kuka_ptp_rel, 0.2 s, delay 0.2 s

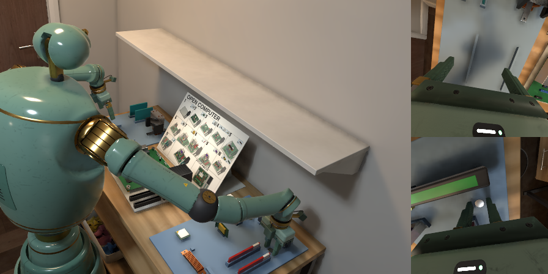R joints 46 63 -35 51 99 -97 24, 443 -640 22, 0 0 -100, -27 -96 0, 30. L joints 50 64 -45 118 96 -104 67, 468 319 123, 25 -4 -97, -17 -98 0, 110. Torso joints 300. Base. Camera -404 -942 964, 68 51 -53, 66 -75 11

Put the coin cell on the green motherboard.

R: PTP_REL {A1 0.20, A2 -0.18, A3 -0.03, A4 -0.33, A5 -0.14, A6 0.01, A7 -0.17}
